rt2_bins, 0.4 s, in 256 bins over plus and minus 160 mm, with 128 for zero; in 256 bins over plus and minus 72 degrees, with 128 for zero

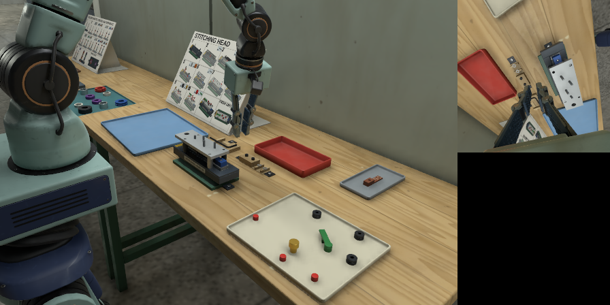R 495 26 129, 9 22 -97, -98 18 -4, 16. Base. Camera -107 -693 522, 55 71 -45, 79 -61 1

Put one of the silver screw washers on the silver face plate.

0 163 99 87 150 127 113 226 128 128 128
